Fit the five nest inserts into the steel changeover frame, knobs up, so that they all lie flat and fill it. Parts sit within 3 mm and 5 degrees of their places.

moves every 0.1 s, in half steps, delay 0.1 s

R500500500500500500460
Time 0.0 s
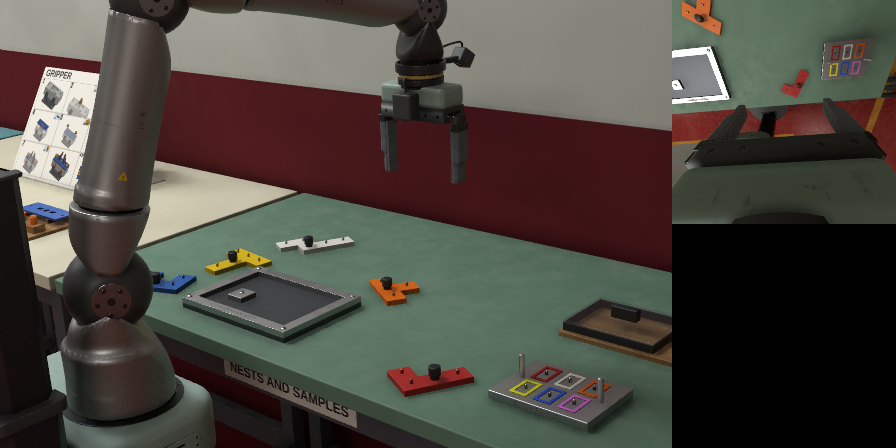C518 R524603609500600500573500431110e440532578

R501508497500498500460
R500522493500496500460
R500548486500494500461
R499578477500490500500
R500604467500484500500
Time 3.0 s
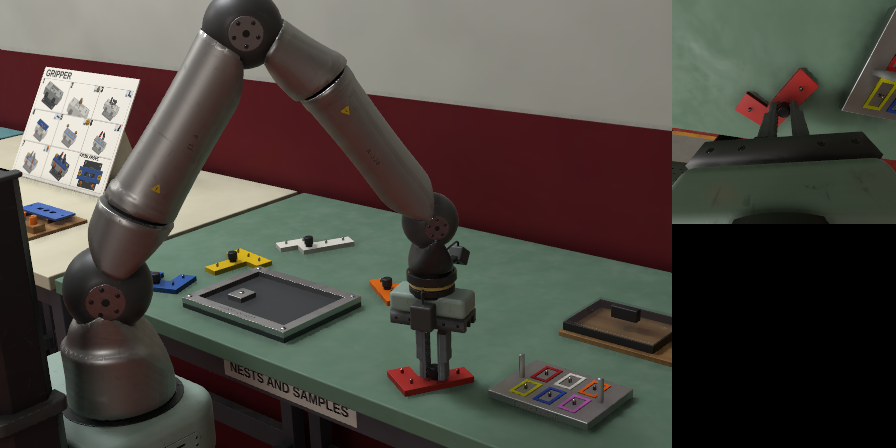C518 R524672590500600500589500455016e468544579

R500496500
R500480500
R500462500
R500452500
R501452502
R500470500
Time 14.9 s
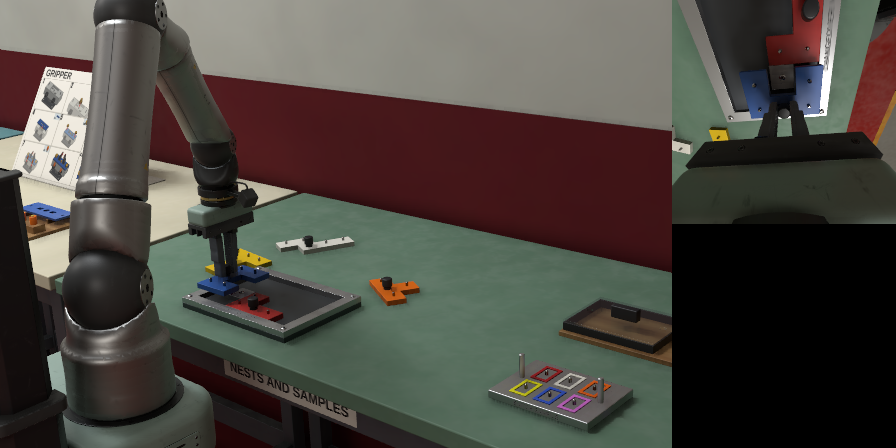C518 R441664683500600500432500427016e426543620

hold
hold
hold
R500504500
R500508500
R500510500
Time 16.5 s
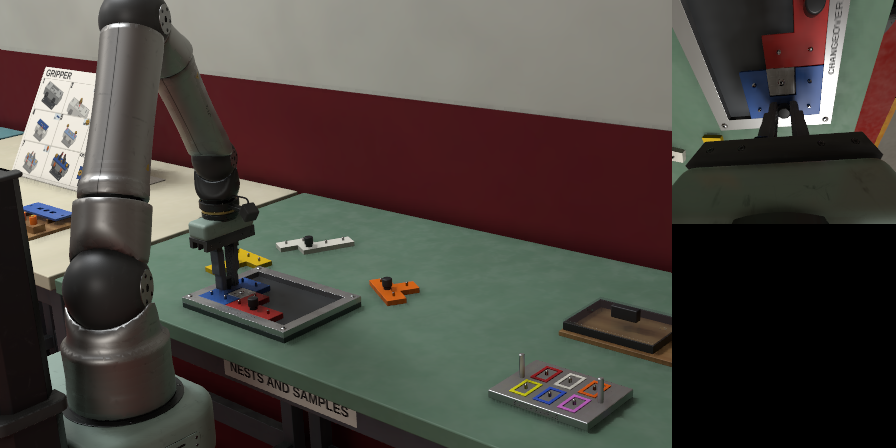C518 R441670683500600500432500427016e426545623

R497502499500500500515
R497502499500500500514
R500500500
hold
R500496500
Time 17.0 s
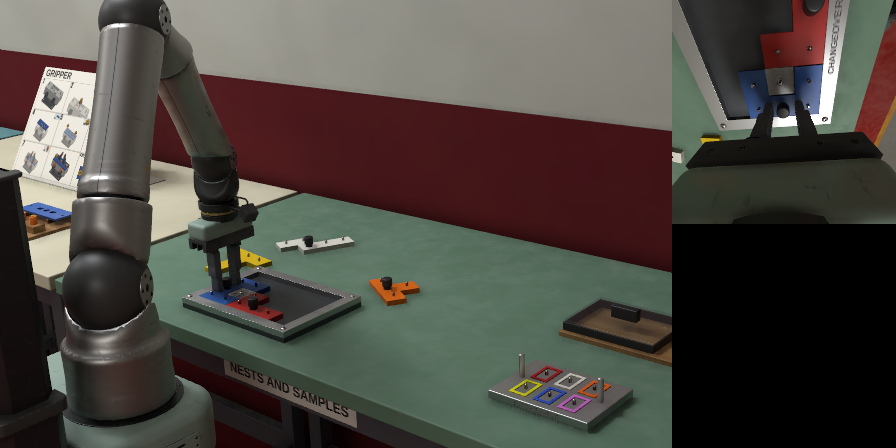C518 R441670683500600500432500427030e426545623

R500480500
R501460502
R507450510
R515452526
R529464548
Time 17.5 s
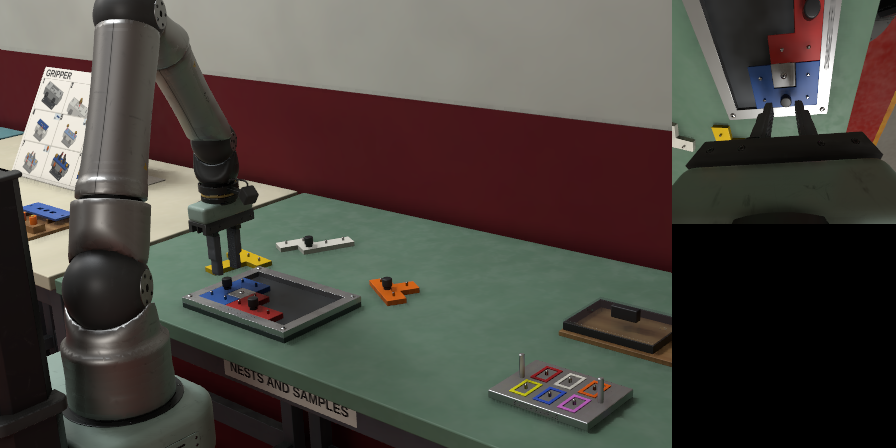C518 R443660686500600500432500427030e425542619

R543478568500498500500
R551492588
R559498600500498500500
R561504603500496500500
R561508603
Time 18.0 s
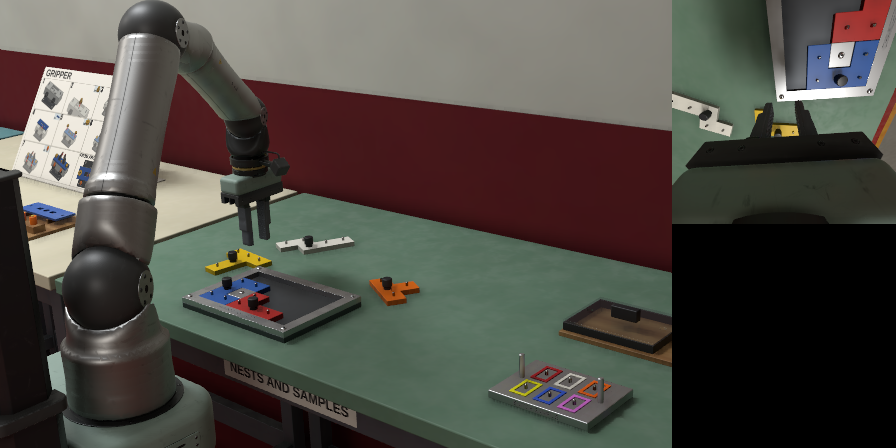C518 R457657710500600500433500425030e433555635

R561512603500498500500
R561514603502498499500
R557514594502498499500
R549514581503498501500
R535512556503498501500
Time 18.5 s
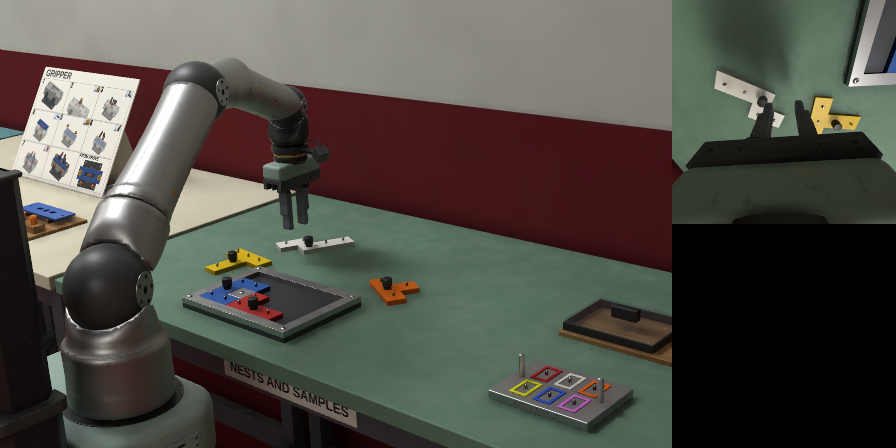C518 R473660737500600500435499424030e443583653

R519508533
R508502516
R503502505
hold
hold
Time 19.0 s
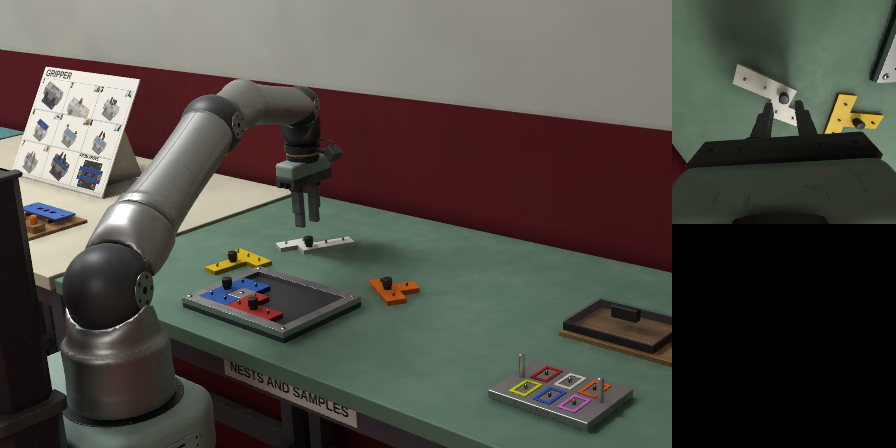C518 R475661741500600500435500424030e445591656

R498516501
R498532501
R497542499
R499542498
R500532500
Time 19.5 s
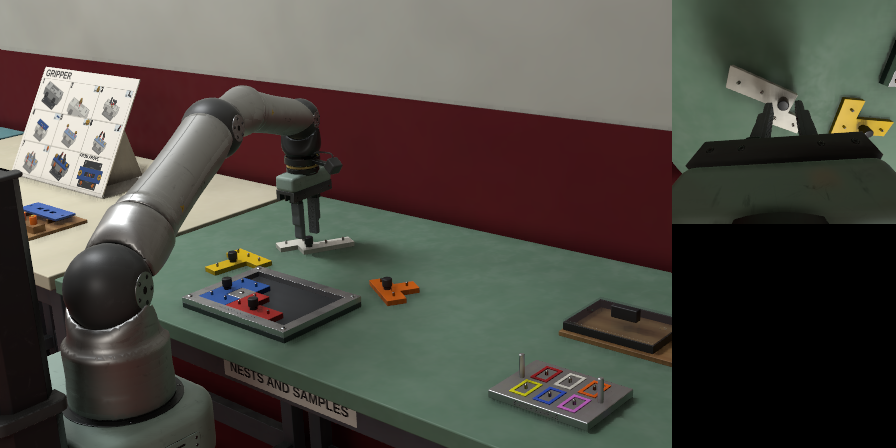C518 R475669741500600500435500424030e445593657

R500520500
hold
hold
R500500500500500500469
hold
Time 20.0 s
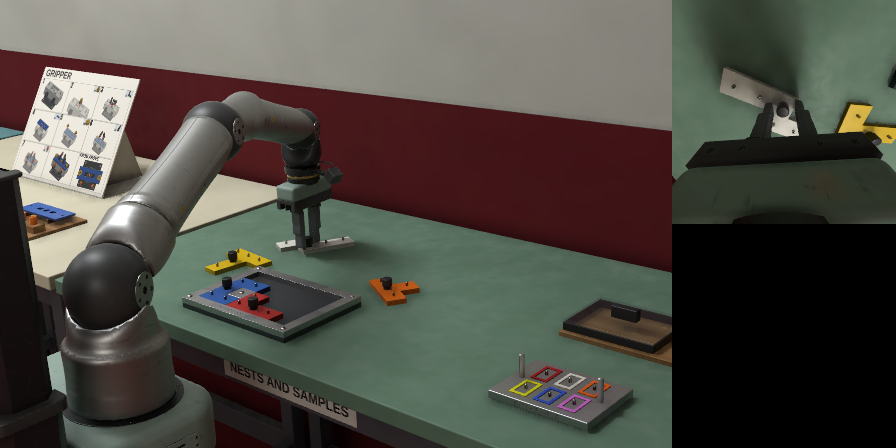C518 R475672741500600500435500424019e445594657

hold
hold
R500496500
R500480500
R500462500
R500450500
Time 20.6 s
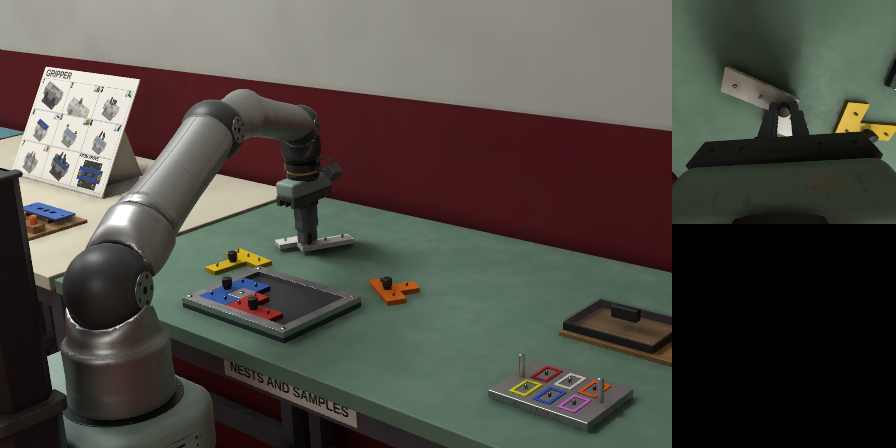C518 R475668741500600500435500424017e445593657

R500450500
R500468500
hold
hold
hold
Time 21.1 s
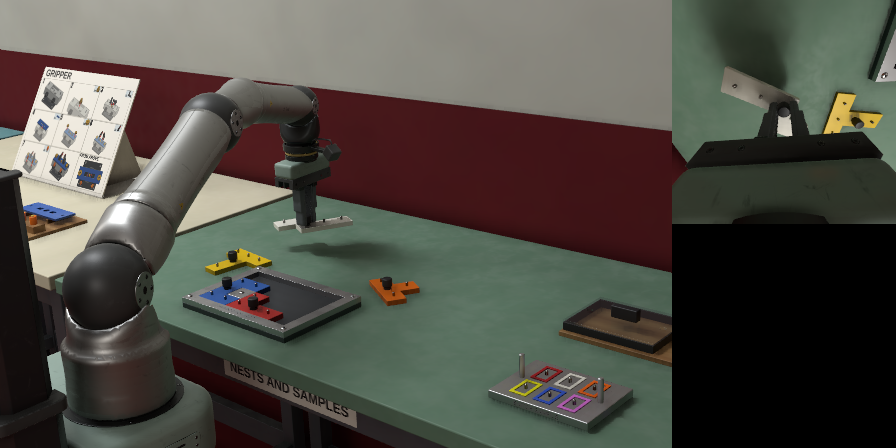C518 R475661741500600500435500424017e444591656

R499492491500490500500
R497486481500478500500
R493480461500460500500
R490482442500440500500e505414453
R489484426500426500500
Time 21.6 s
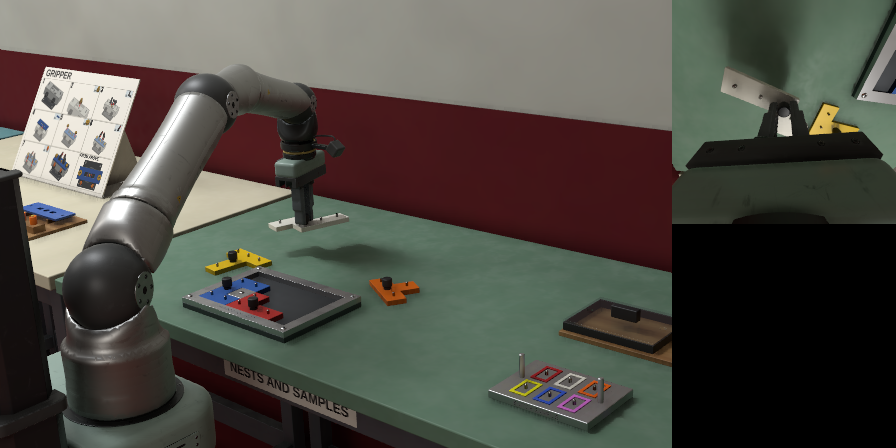C518 R474658733500600500462500408017e445577649

R488488417500418500500
R486494413498414501500
R488496412497412499500
R489500414500412500500
R486500413498412501500
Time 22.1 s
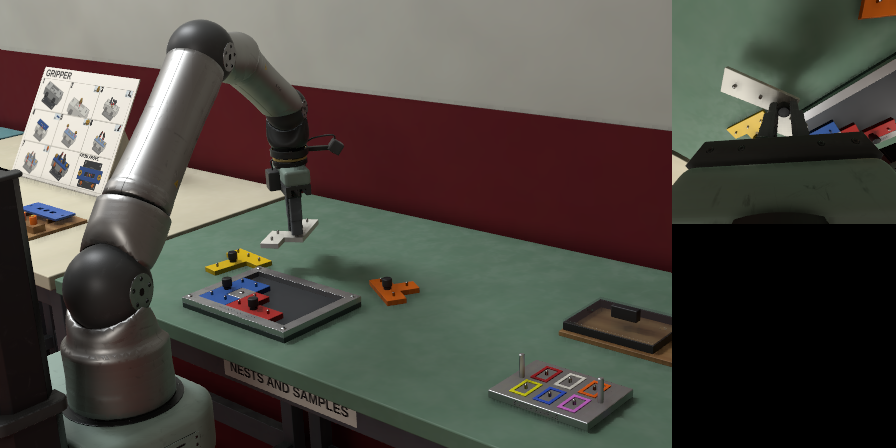C518 R470656709500600501542500409017e447556631

R487498415498412501500
R487500420500414500500
R489508426500422500500
R489514436498434501500
R493522457498454501500
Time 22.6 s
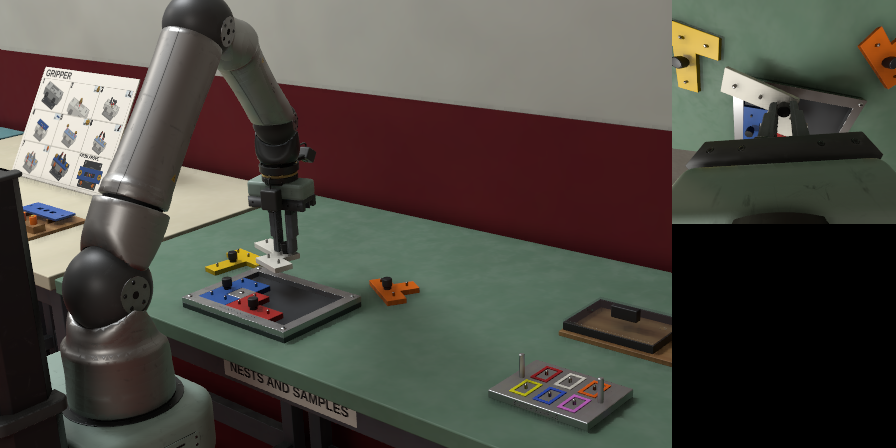C518 R467658687500600500594500465017e449546616

R497526473500472500500
R499524488500488500500
R499516496
R500512500
R500508500
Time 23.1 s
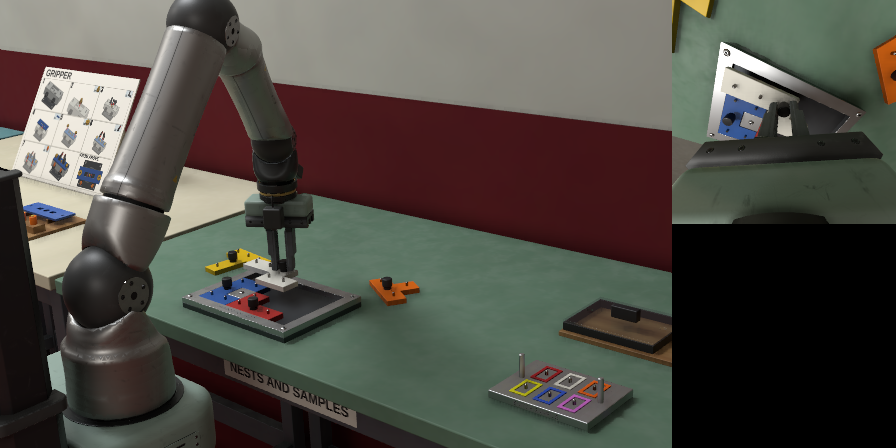C518 R466664683500600500597500477017e451547616

R500504500
hold
R500500500500498500500
hold
hold
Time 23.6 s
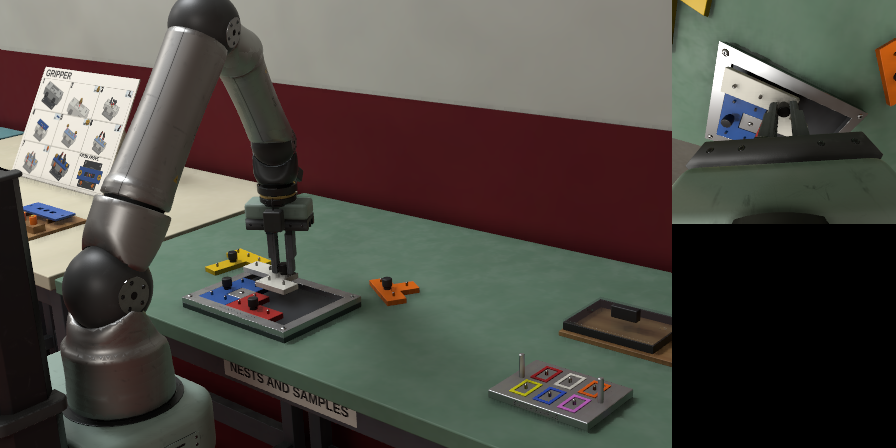C518 R466664683500600500597500478017e451547616

hold
R500504500
R502508499
R502508499
R500508500
R500510500
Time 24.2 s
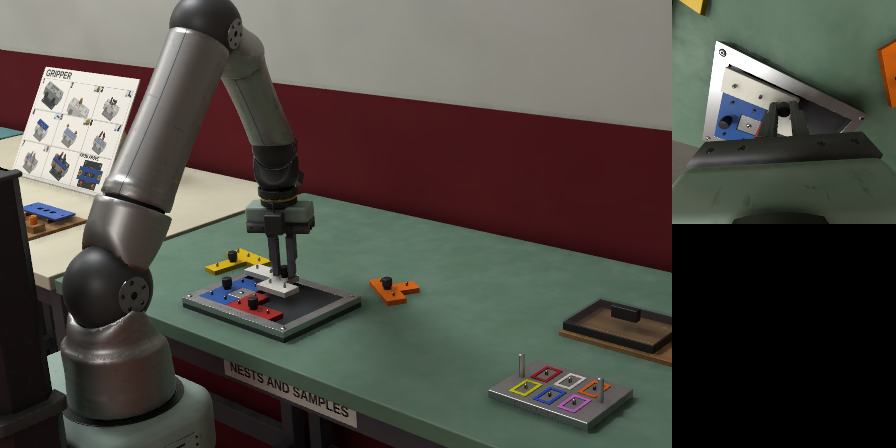C518 R466666683500600500597500477017e452548617

R500510500
R498508501e508506504
R497508502e508506504
R499510503500502500500e503506505
R498510501e502506506
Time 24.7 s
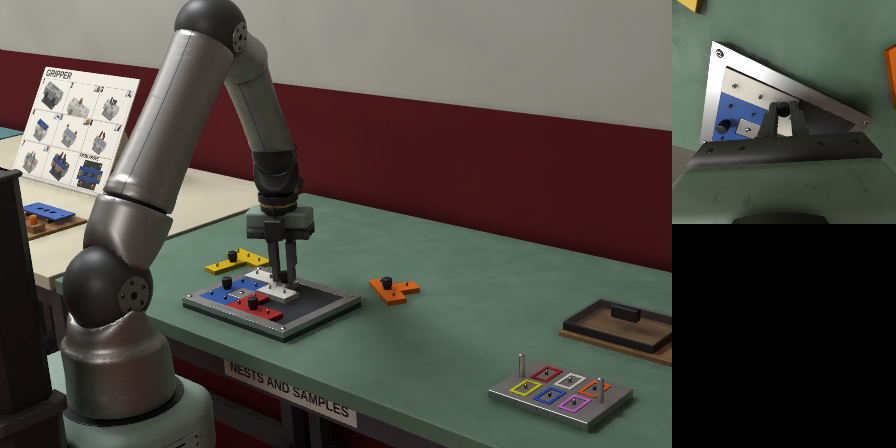C518 R466669683500600500597500477017e453549618

hold
hold
R500502500500500500515
R500502500500500500514
hold
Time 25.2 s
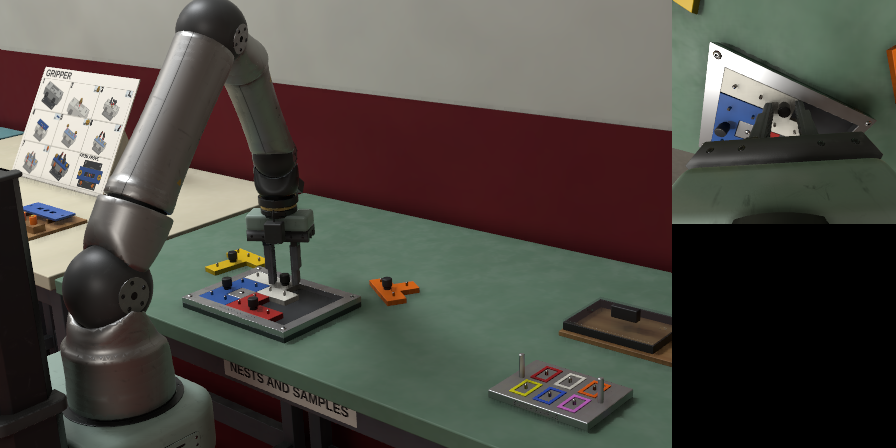C518 R466670684500600500597500477031e453550618

R500500500
R500496500
R500480500
R498462501500498500500
R496452508500490500500
R488452518500480500500
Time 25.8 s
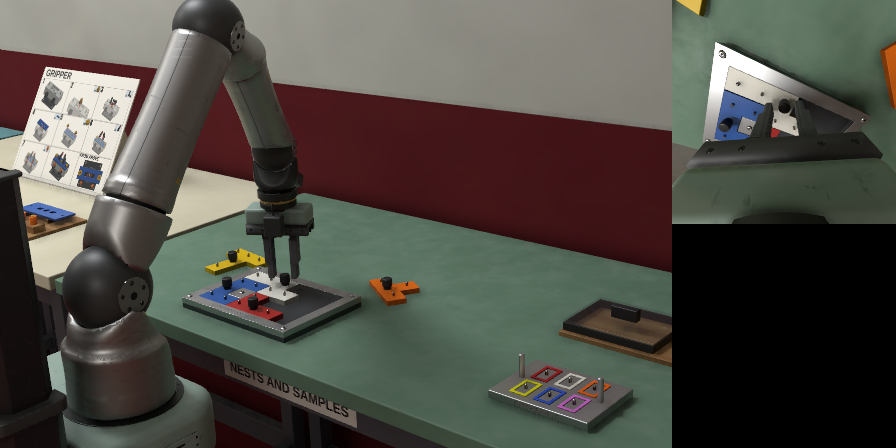C518 R466664684500600500598500478031e451547615

R477464534500460500500
R468476550500440500500
R460488563500426500500
R453496570500416500500
R452502575500414500500
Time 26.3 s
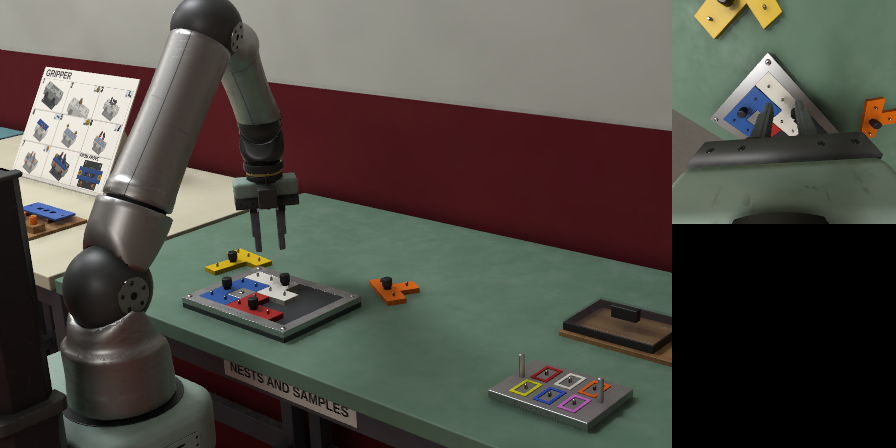C518 R457656696500600500595500531031e453551621

R452506575500414500500
R452512573500412500500
R454514571500414500500
R459516565502422499500
R463514556502434499500
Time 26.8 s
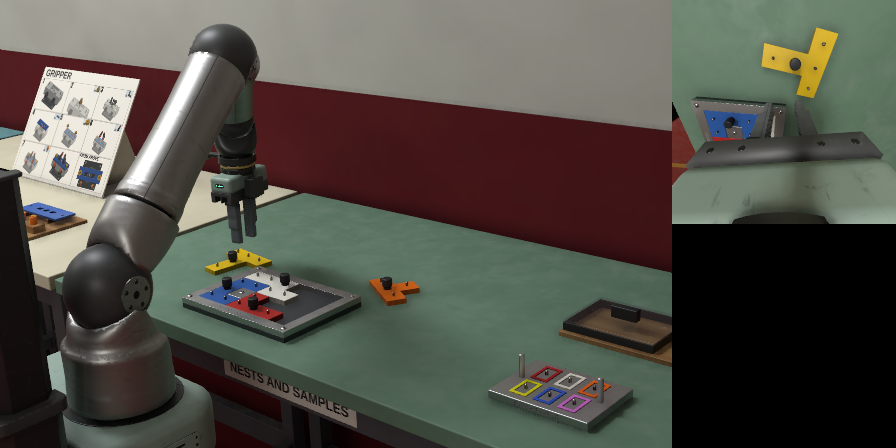C518 R444659717500600499541501591031e455566636

R472510538501454502500
R484508523501472502500
R494504509502486499500
hold
hold
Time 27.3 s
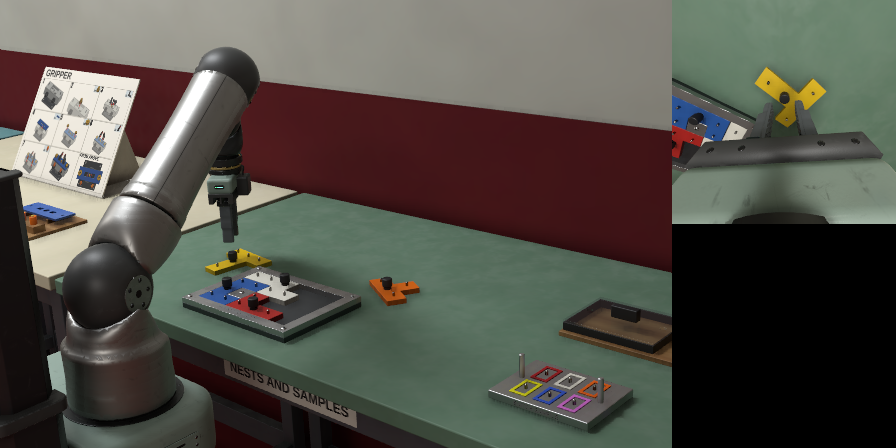C518 R439661724500600500509500600031e454571641

hold
R501516502
R501532502
R500542500e511522509
R502542499e511522509
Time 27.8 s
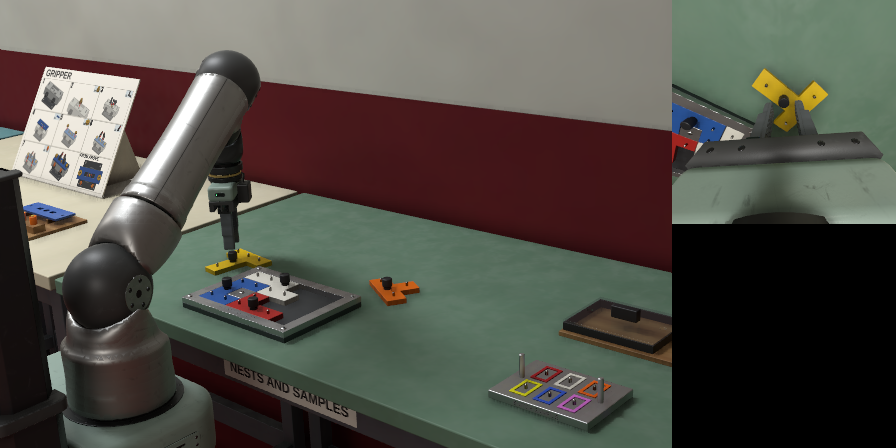C518 R439667724500600500510500600031e455574642

R502534499
R498518501
hold
hold
R500500500500502500469
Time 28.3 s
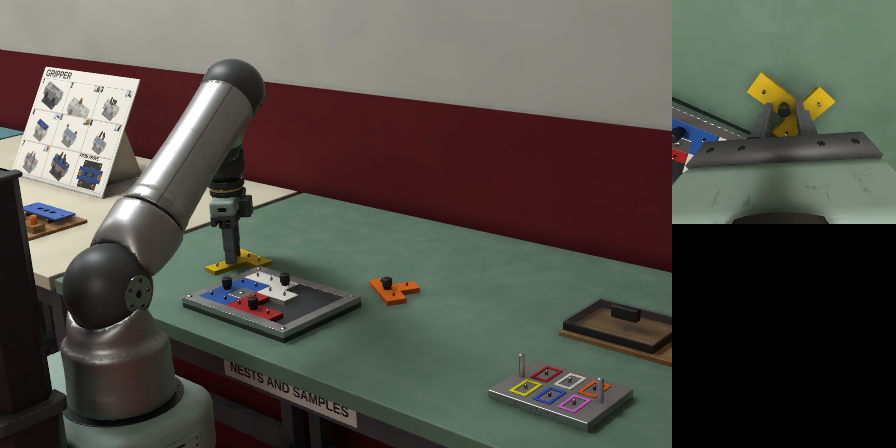C518 R439672724500600500510500600031e455576644

hold
hold
hold
hold
hold
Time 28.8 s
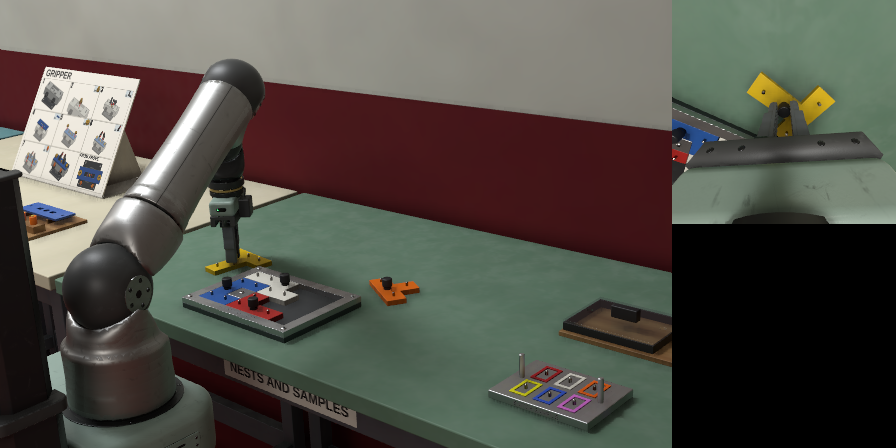C518 R439672724500600500511500599017e455576644

R500498500
R500482500
R500462500
R500448500
R500448500
R499468498
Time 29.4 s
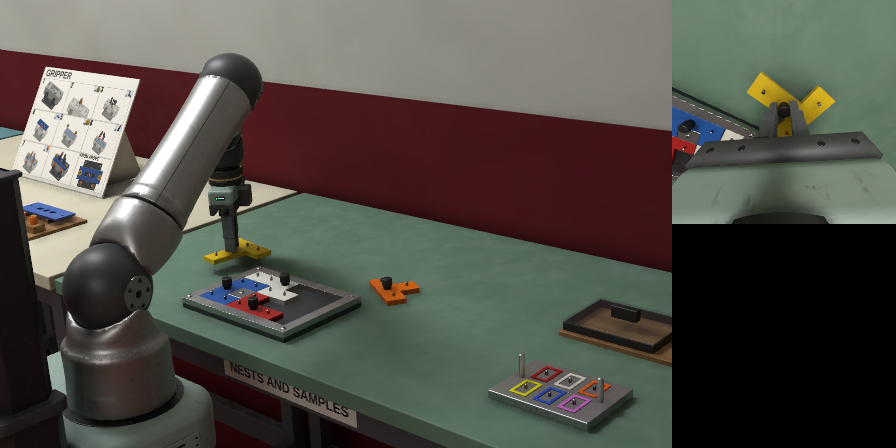C518 R439663724500600500511500599017e455571641

hold
hold
hold
R506492487500508500500
R513486470500518500500
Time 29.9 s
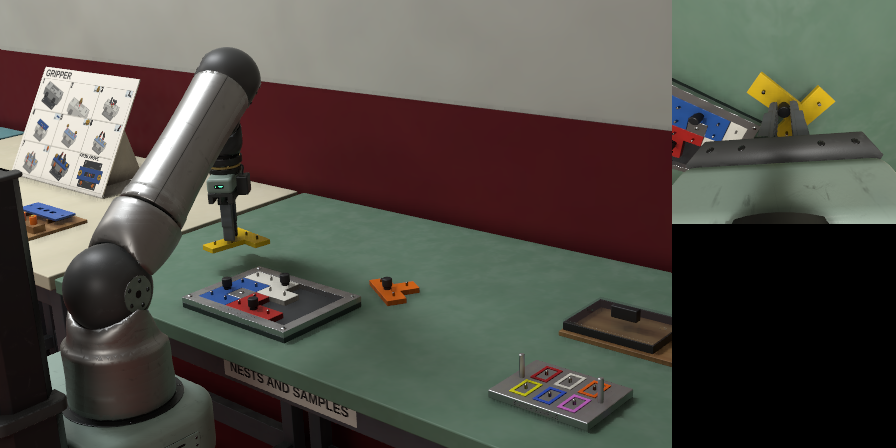C518 R440660723500600500513500599017e455570640

R526482445500534500500
R536484421500550500500
R542486398500562500500
R546490385498570501500
R549496381498574501500
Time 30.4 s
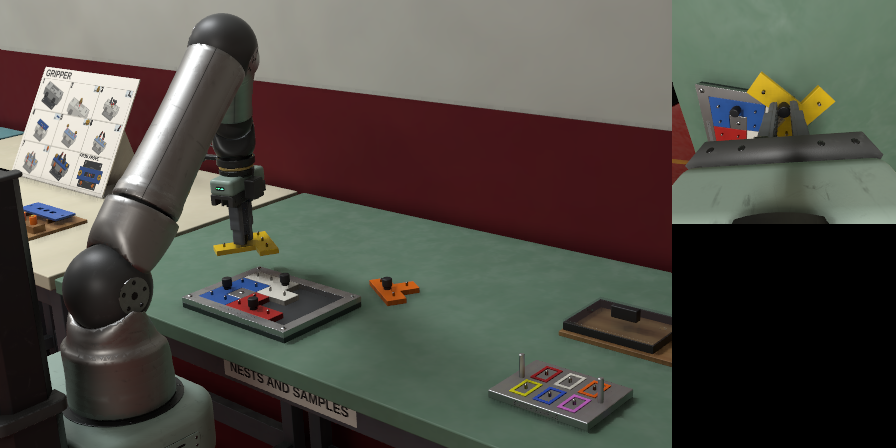C518 R450657700500600500559500580017e455553622

R550500383500574500500
R550500383500574500500
R551500385498572501500
R546506395498566501500
R537512411498556501500
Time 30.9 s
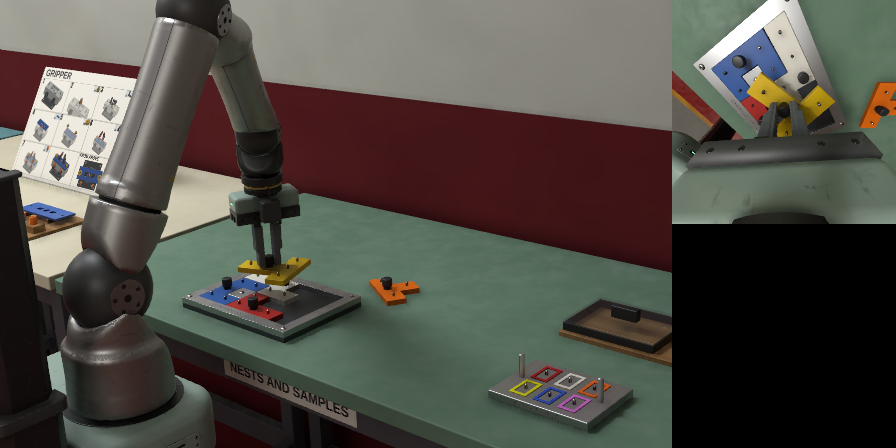C518 R463657668500600501597500523017e448539601

R526520437497540499500
R516524463499524498500
R508522483500510500500
R501516494
R500512500
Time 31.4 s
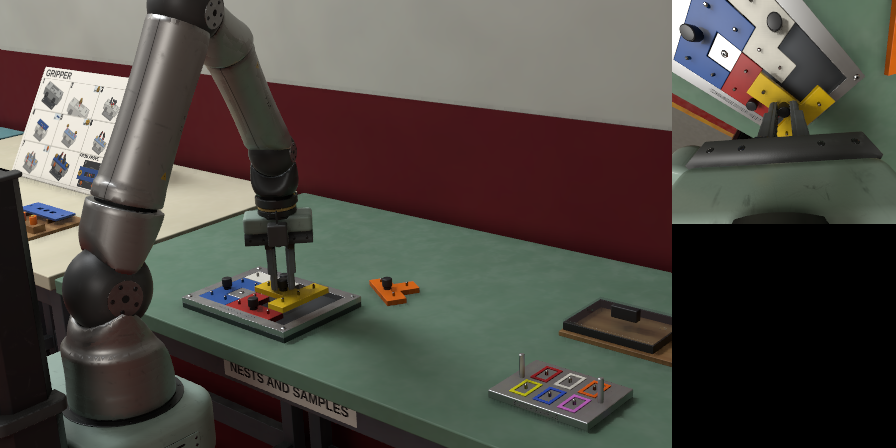C518 R467663658500600500600500502017e448539599

R500508500
R500504500
hold
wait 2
R500502500
R499506498
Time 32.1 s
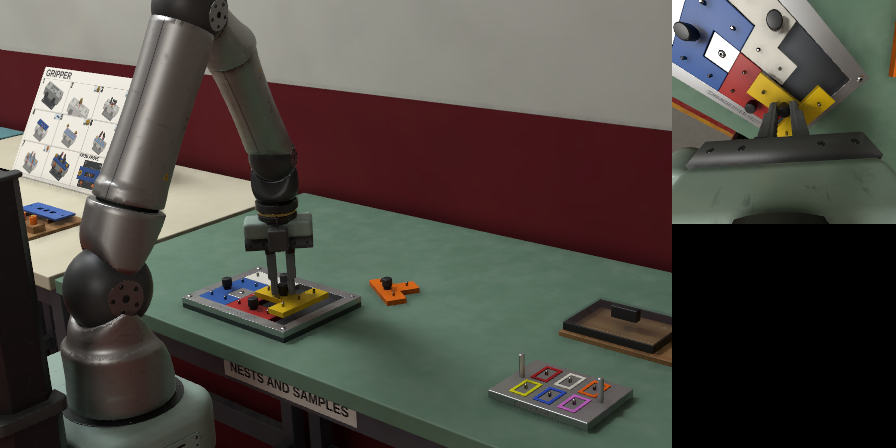C518 R467664658500600500600500502017e449539600

R499508498
R500508500
R500510500
R500510500
R500508500
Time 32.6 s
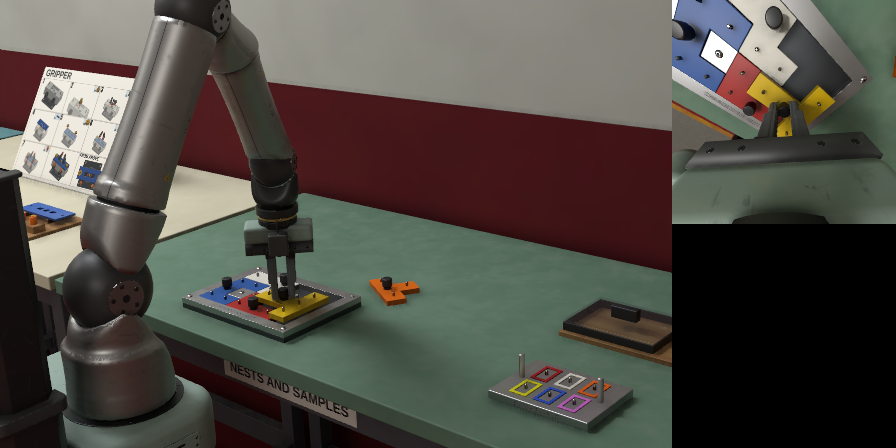C518 R467667658500600500600500502017e450540601

R499508498
R501510497
R501510497
hold
R499502498
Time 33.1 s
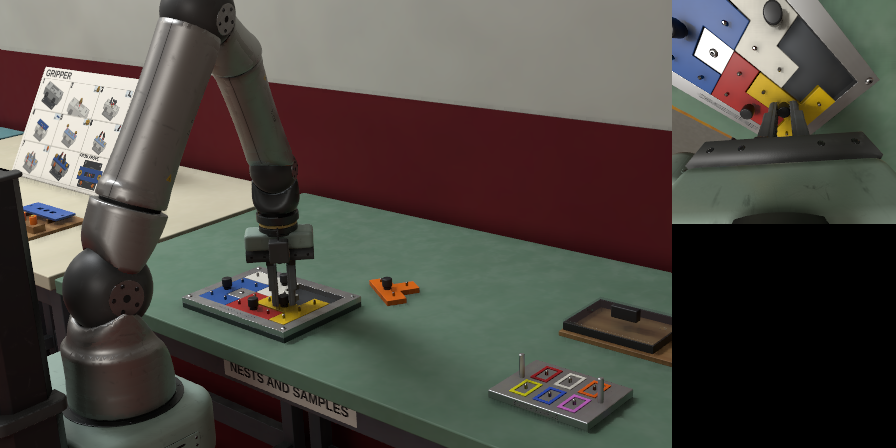C518 R467670658500600500600500502017e451541603

hold
hold
R501502497500500500515
R501502497500500500514
hold
hold
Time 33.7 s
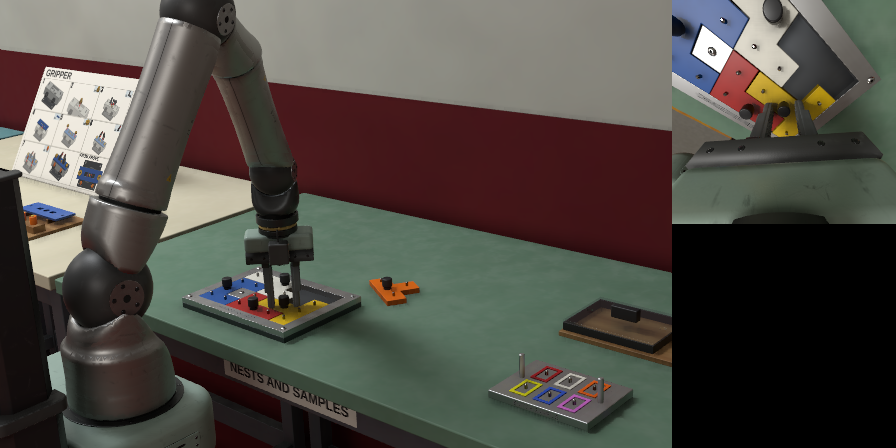C518 R467670657500600500600500503031e451541603

R500488500
R500470500
R505456504500496500500
R516452509500488500500
R535458517500472500500
R556470527500452500500e537512495
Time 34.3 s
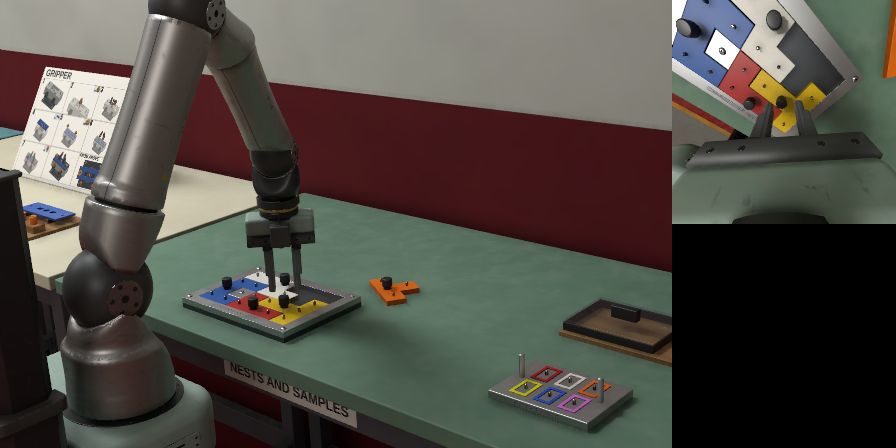C518 R470660659500600500600500510031e449538598

R576486536500436500500e562526502
R590498541500426500500
R596506544500420500500
R597512546500418500500
R592514545500422500500
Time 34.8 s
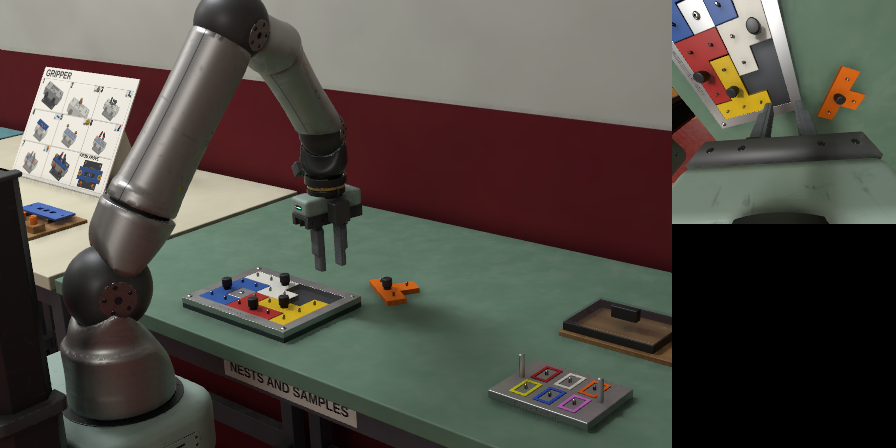C518 R493658670500600500572500570031e470550601

R584514540502430499500
R566512531502446499500
R539510520501464497500
R521506510501480497500
R508502504
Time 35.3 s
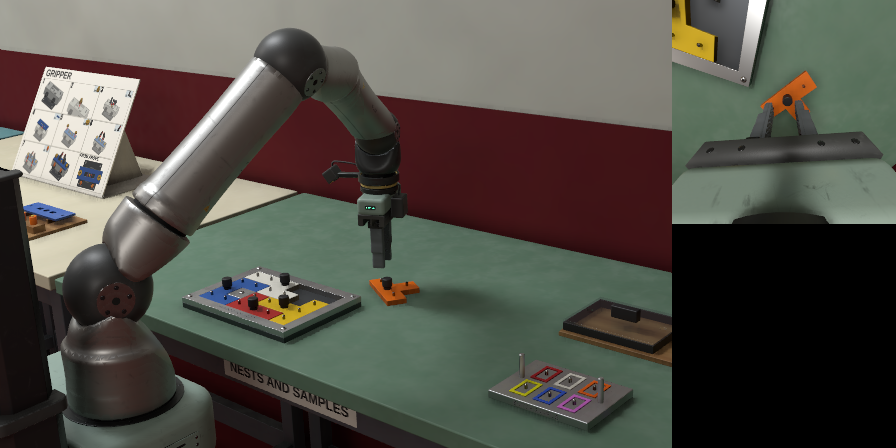C518 R511661678500600500527500596031e481561604

hold
hold
hold
R500516500
R500532500
R500542500
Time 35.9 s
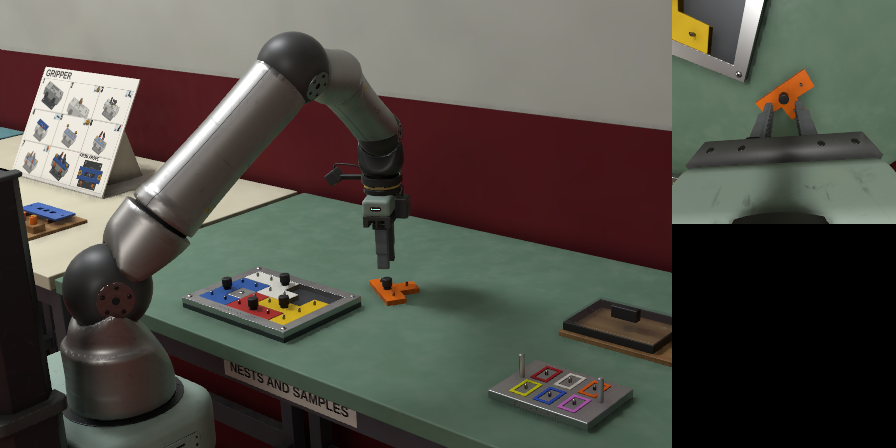C518 R511664678500600500526500597031e482563605

R500544500
R500534500
R500518500
hold
hold
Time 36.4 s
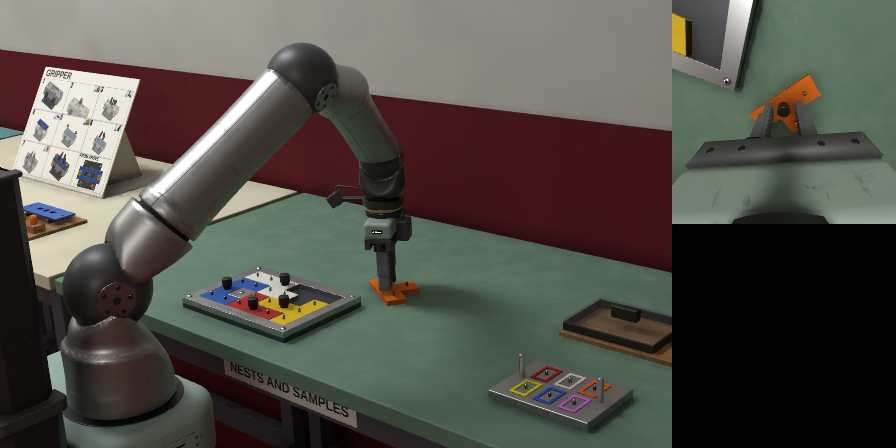C518 R512672678500600500526500597031e484566607

R500500500500500500469
hold
hold
hold
R500496500
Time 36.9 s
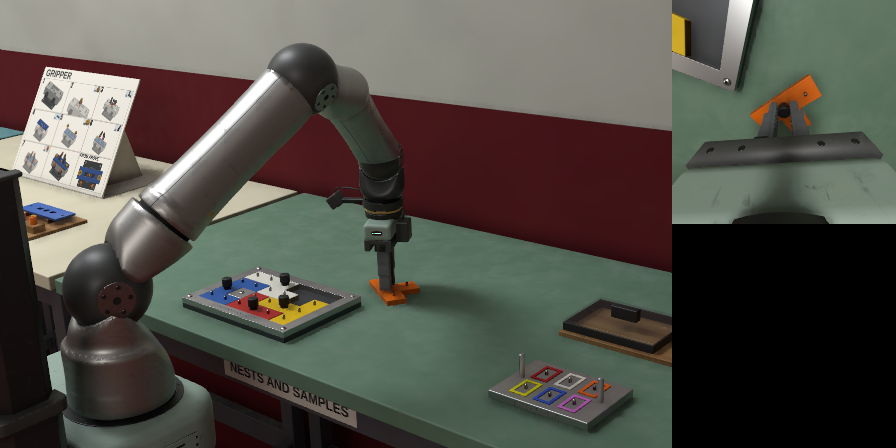C518 R512672678500600500526500597016e484566607

R500480500
R500462500
R500452500
R500452500
R498470501
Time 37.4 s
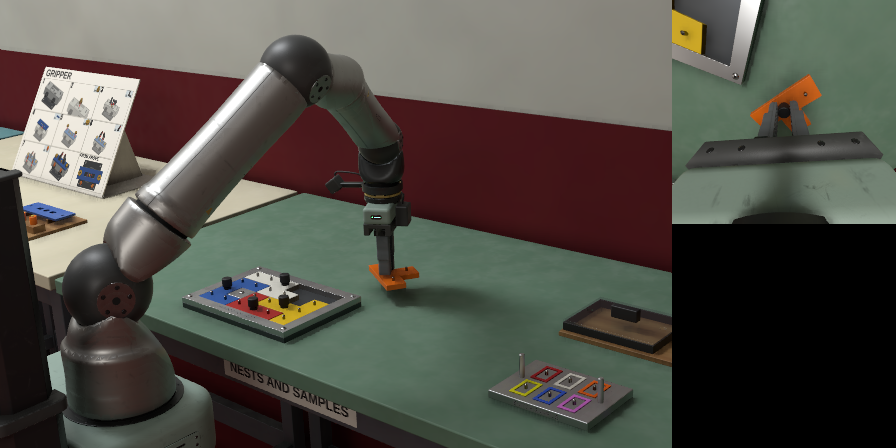C518 R512663678501600500526500597016e481562604

hold
R500500500
hold
R500498500500502500500
R497492499500510500500
R492486498500522500500
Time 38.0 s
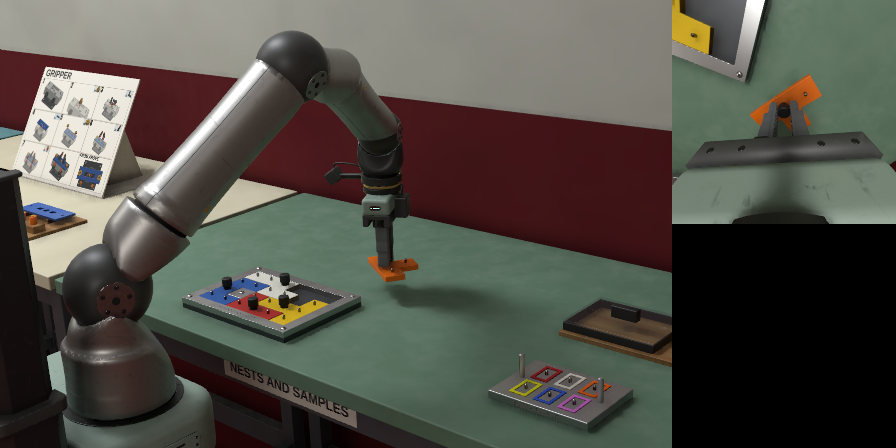C518 R511661678500600500528500596016e480561604

R481482496500544500500
R472482494500564500500
R466486492500580500500
R460492490500590500500
R458494492500594500500e460474505
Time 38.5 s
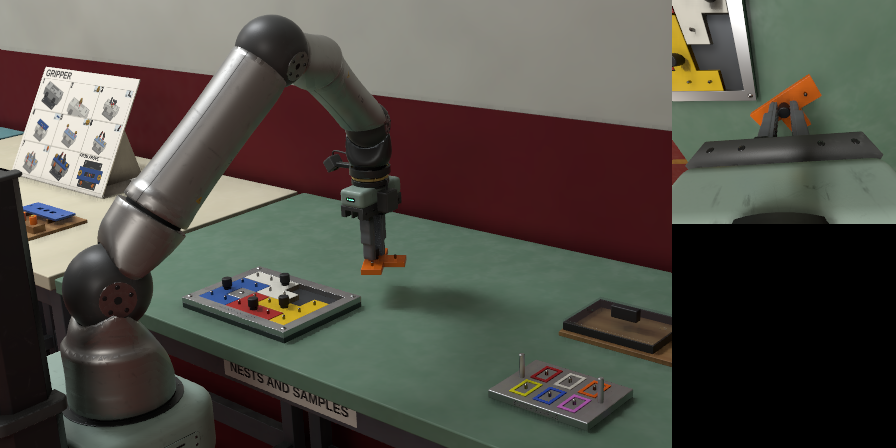C518 R504657677501600500575499566016e471553605

R458496492500594500500e463476505
R460500490498596501500e459476510
R458500492500596500500
R458502492500596500500
R460500490500596500500
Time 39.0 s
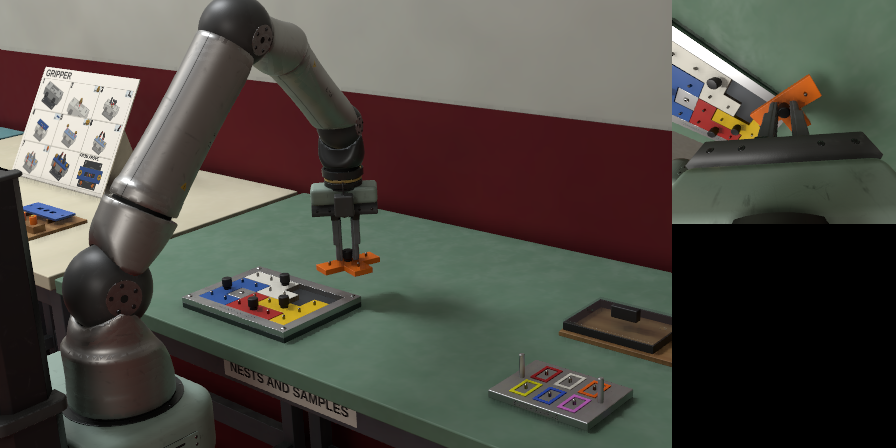C518 R492657674501600500598499479016e459546608

R461500492500594500500
R461500492501592502500
R464506493501584502500
R468512492500572500500
R478520495500552500500
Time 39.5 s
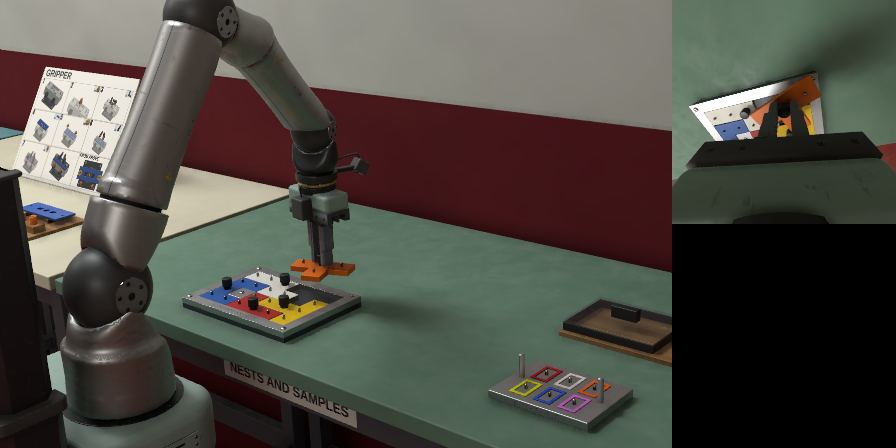C518 R482658672500600500548500412016e449543610

R486524497500532500500
R494524499498514501500
R497518499500504500500
R502512499
R502508499
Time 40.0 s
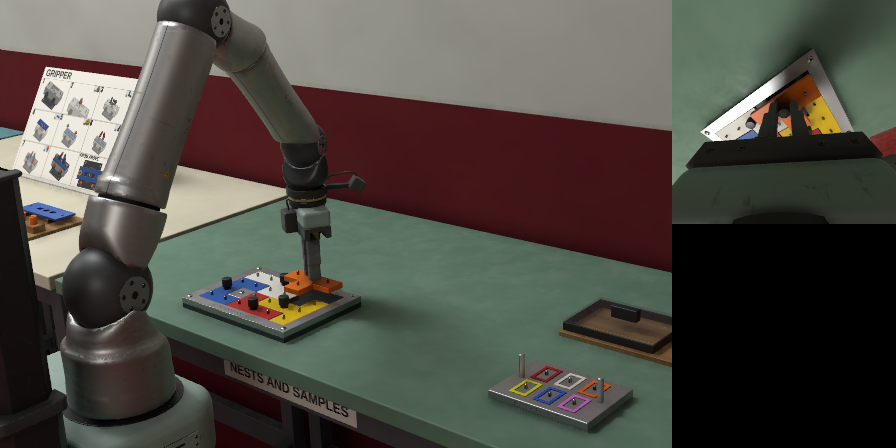C518 R479664672500600500528500404016e449544612

hold
R500502500
hold
hold
hold
R500504500
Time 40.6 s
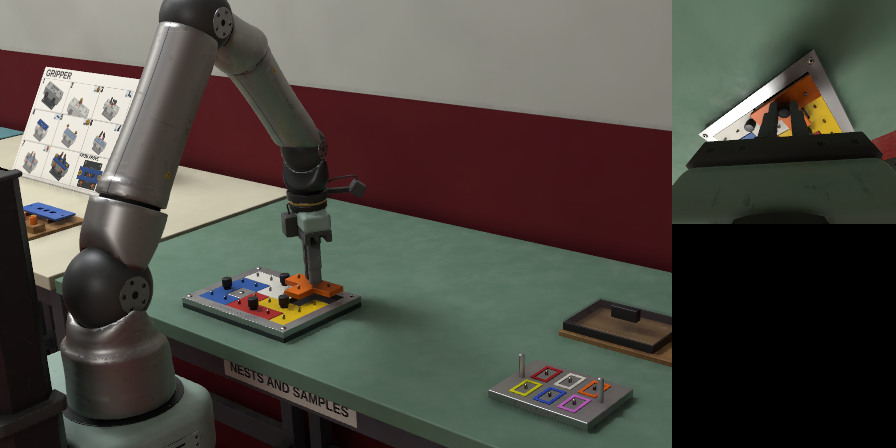C518 R480665672500600500529500404016e449544613

R500508500
R499508498
R499508498
R500510500
R501510502
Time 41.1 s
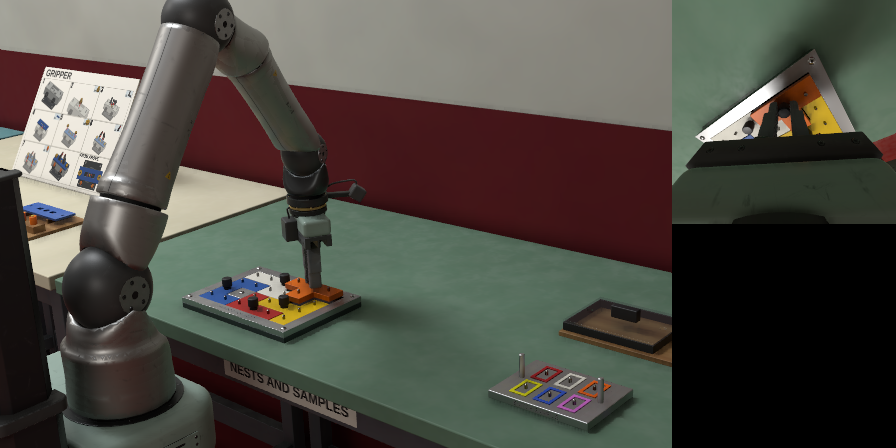C518 R480667672500600500528500404016e450545614

R500508500
R500508500
R500508500
R500508500
hold
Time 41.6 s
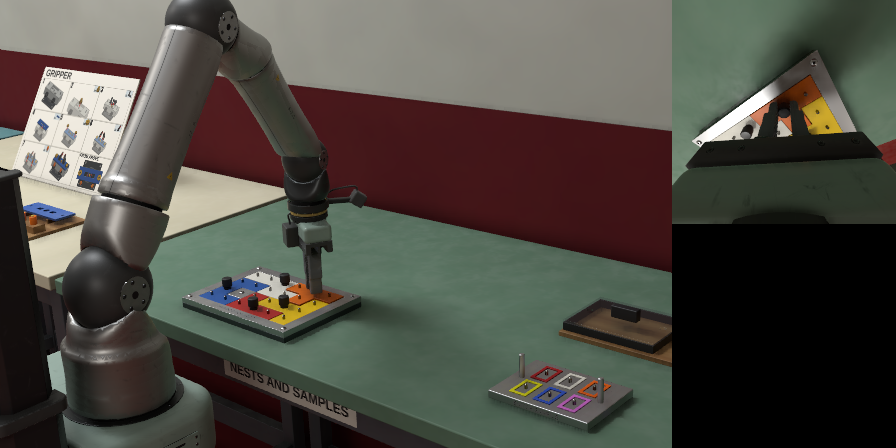C518 R480670672500600500528500404016e451546615

R500502500
hold
hold
R500502500500500500515
R500502500500500500514
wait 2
